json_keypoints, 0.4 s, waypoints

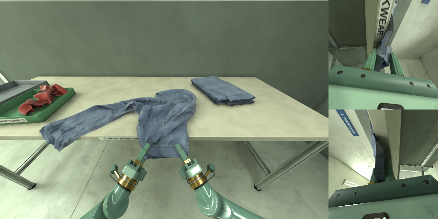R 521 -59 783, 84 47 27, 31 -1 -95, 9. L 515 71 787, 84 -47 27, -30 0 95, 33. Base. Head 0 37. Camera 238 0 1207, 80 0 -60, 0 -100 0
{"right": {"points": [420.3, -115.7, 750.5, 516.8, -59.1, 796.1, 525.6, -59.3, 768.9]}, "left": {"points": [413.5, 126.6, 754.9, 506.7, 70.9, 812.4, 522.6, 70.7, 762.2]}, "base": [0.0, 0.0, 0.000], "head": [0.001, 0.649]}

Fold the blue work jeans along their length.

{"right": {"points": [412.3, -114.7, 782.4, 516.3, -58.3, 806.1, 518.9, -58.3, 781.4]}, "left": {"points": [406.6, 127.8, 787.7, 509.2, 72.1, 826.0, 515.0, 71.8, 773.7]}, "base": [0.0, -0.1, 0.000], "head": [0.000, 0.651]}
